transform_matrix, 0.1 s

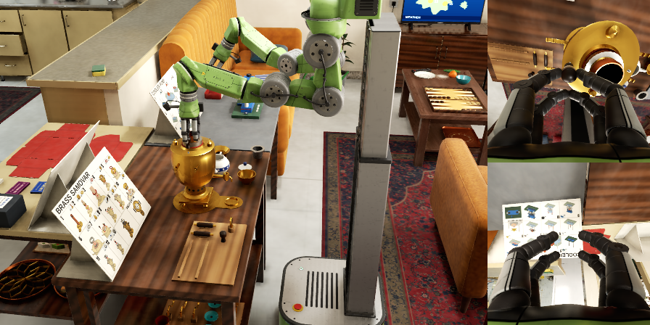R 608 -421 351, 52 -3 -85, 5 100 0, 30, tips 18 -23 147, 18 23 147, -18 23 147, -18 -23 146. L 553 173 315, 0 1 -100, 12 -99 -1, 18, tips 19 17 147, 18 -17 146, -18 -6 143, -18 6 143. Base. Camera 107 1730 1111, 14 -86 -49, -99 -15 -2
right matrix: -0.853 0.049 0.519 0.608 0.041 0.999 -0.026 -0.421 -0.520 0.000 -0.854 0.351; gripper: 0.030; thumb: 0.018 -0.023 0.147; index: 0.018 0.023 0.147; middle: -0.018 0.023 0.147; ring: -0.018 -0.023 0.146
left matrix: 0.993 0.117 -0.003 0.553 0.117 -0.993 0.010 0.173 -0.002 -0.010 -1.000 0.315; gripper: 0.018; thumb: 0.019 0.017 0.147; index: 0.018 -0.017 0.146; middle: -0.018 -0.006 0.143; ring: -0.018 0.006 0.143
base: 0.000 0.000 0.000

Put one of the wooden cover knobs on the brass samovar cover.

right matrix: -0.853 0.048 0.520 0.608 0.041 0.999 -0.026 -0.420 -0.520 -0.001 -0.854 0.351; gripper: 0.029; thumb: 0.018 -0.022 0.147; middle: -0.018 0.024 0.147
left matrix: 0.991 0.136 -0.004 0.552 0.136 -0.991 0.001 0.170 -0.004 -0.001 -1.000 0.315; gripper: 0.003; thumb: 0.019 0.005 0.142; index: 0.018 0.000 0.140; middle: -0.018 -0.002 0.140; ring: -0.018 0.002 0.141
